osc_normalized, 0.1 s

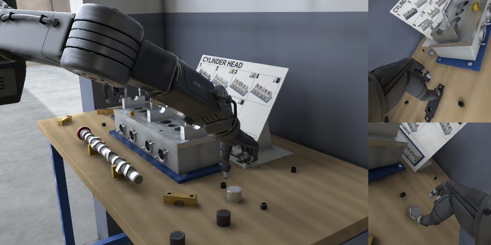R 510 -379 74, 0 0 -100, 98 18 0, 36, tips 13 6 105, 13 73 105, 5 37 62, -8 34 56, -18 33 50. L 496 350 99, 0 -1 -100, -85 53 0, 21, tips 13 -16 104, 13 -62 105, 5 -37 62, -9 -33 55, -18 -32 50. Base. Camera 4 -1003 442, 49 82 -30, 85 -52 -3

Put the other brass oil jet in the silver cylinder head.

[0.000, 0.000, 0.000, 0.000, 0.000, 0.000, 0.11, 0.000, 0.000, 0.000, 0.000, 0.000, 0.000, 0.000, 0.000, 0.000, 0.000, 0.000, 0.000, 0.000, 0.000, 0.000, 0.042, 0.039, -0.037, 0.002, 0.002, -0.017, 0.49, 0.000, 0.000, 0.000, 0.000, 0.000, 0.000, 0.000, 0.000, 0.000, 0.000, 0.000, 0.000, 0.000, 0.000, 0.000, 0.000, 0.000, 0.000]
